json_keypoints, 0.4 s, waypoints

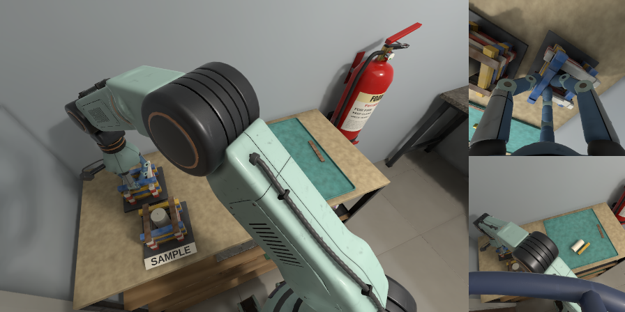R 472 332 991, -7 0 -100, 100 -2 -7, 16, tips 0 -19 148, 12 8 145, -12 8 146. Base. Head -22 51. Camera 43 182 1533, 59 -23 -77, -37 -93 0
{"arm": {"points": [480.7, 332.7, 1110.9, 454.4, 332.6, 992.4, 490.3, 331.7, 989.9], "thumb": [0.0, -19.1, 147.6], "index": [11.7, 8.3, 145.3], "middle": [-12.0, 8.2, 145.7]}, "base": [0.0, 0.0, 0.000], "head": [-0.378, 0.886]}

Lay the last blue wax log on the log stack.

{"arm": {"points": [480.4, 333.2, 1102.6, 461.5, 332.7, 983.6, 482.3, 332.3, 982.1], "thumb": [0.0, -9.9, 143.6], "index": [12.5, 2.6, 144.3], "middle": [-12.7, 2.5, 144.6]}, "base": [-0.2, 0.1, 0.000], "head": [-0.377, 0.885]}
